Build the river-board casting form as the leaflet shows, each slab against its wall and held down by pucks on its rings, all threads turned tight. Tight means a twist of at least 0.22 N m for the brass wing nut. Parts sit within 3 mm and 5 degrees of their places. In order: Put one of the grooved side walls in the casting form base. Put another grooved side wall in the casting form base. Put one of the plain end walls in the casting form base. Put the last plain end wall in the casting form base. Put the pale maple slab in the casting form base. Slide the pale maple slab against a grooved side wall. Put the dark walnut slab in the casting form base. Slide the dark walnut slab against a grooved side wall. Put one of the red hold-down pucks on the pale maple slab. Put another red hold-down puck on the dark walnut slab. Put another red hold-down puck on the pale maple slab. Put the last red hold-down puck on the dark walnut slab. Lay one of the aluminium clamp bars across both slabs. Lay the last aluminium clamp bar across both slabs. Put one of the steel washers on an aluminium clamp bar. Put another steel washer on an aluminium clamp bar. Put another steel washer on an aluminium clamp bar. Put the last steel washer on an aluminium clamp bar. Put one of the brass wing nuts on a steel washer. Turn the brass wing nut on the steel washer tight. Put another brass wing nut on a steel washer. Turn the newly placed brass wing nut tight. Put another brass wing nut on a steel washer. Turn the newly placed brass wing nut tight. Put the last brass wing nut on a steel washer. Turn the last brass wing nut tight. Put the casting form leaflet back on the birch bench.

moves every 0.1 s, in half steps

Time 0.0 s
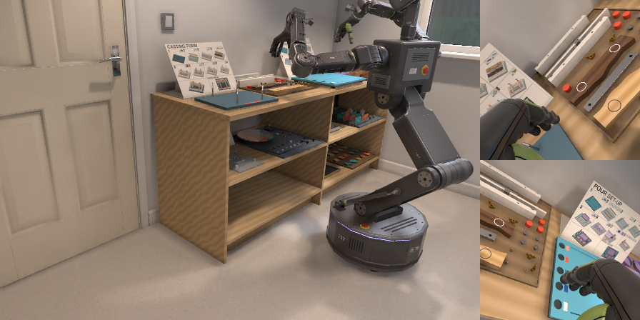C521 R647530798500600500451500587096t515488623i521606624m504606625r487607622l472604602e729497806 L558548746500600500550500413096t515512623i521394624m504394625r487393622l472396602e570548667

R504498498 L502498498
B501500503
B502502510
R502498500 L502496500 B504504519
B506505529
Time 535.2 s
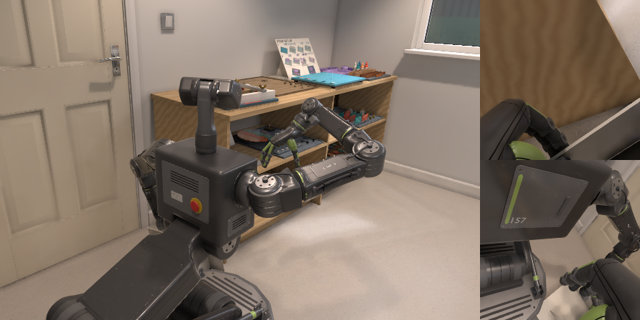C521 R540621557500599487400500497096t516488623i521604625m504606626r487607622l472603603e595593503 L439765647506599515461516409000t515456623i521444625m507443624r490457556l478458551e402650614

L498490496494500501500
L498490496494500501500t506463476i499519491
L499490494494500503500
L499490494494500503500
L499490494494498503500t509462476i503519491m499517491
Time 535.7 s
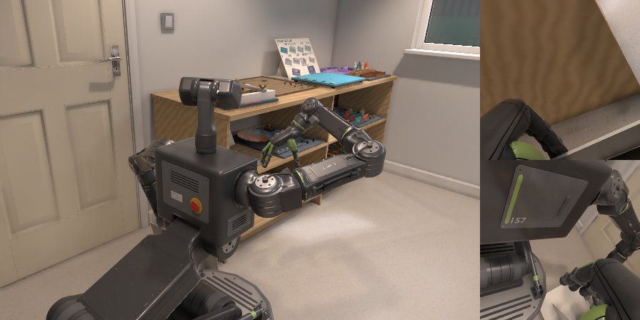C521 R540621557500599487400500497096t516488623i521604625m504606626r487607622l472603603e595593503 L438763646504599510460511409000t512456623i517445624m506442624r490457556l478458551e401648614

L499492494494498501500
L499492494494500501500
L499492494494500503500t509463476i499517492m500518490
L499492492494500503500
L499492490494500501500
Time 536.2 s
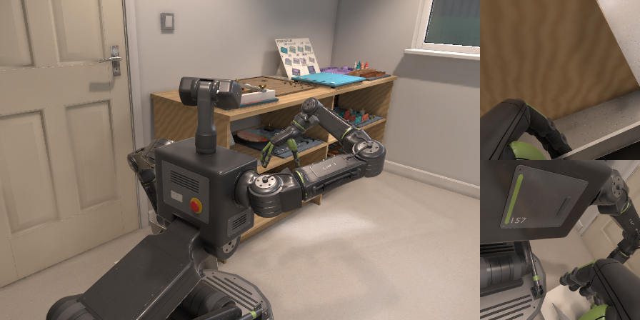C521 R540621557500599487400500497096t516488623i521604625m504606626r487607622l472603603e595593503 L437761645502600506461507408000t512456623i521445625m509442624r490457556l478458551e400645615

L499494492494500501500
L499496492494500503500
Lt510463476m496518490
L501498492
hold
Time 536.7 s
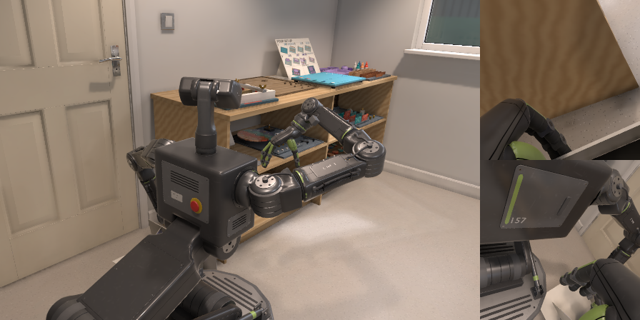C521 R540621557500599487400500497096t516488623i521604625m504606626r487607622l472603603e595593503 L437760645501600504461504408000t511456623i520445625m506442624r490457556l478458551e399644615

hold
hold
Lt513462476
hold
hold
hold
hold
hold
hold
hold
hold
hold
Lt514462475
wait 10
Lt515462475i501516493m501520489
hold
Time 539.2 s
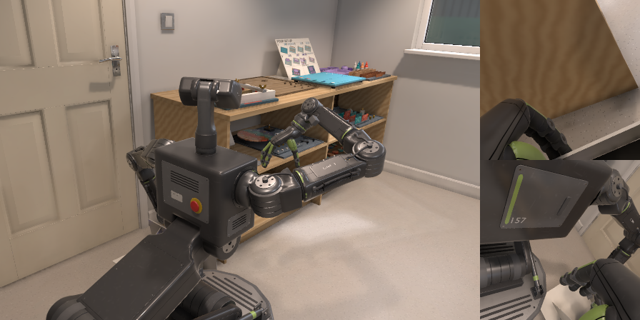C521 R540621557500599487400500497096t516488623i521604625m504606626r487607622l472603603e595593503 L437760645501600504460505408000t513456623i523445625m505441624r490457556l478458551e399644615

hold
Li496514494m499521487
hold
L501500492496500500500
hold
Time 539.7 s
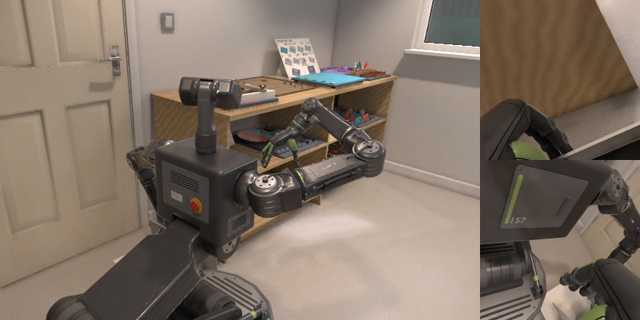C521 R540621557500599487400500497096t516488623i521604625m504606626r487607622l472603603e595593503 L437760645502600504460504408000t513456623i522444625m505441624r490457556l478458551e399644615

hold
hold
hold
hold
hold
hold
hold
hold
hold
hold
hold
Lt515462475i498515493
hold
hold
hold
hold
hold
hold
hold
hold
hold
hold
hold
hold
hold
hold
hold
Lt516462474m500522486
hold
hold
hold
hold
hold
hold
hold
Li498514494
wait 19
L501502494e494504495
Le483510486
Le478512480
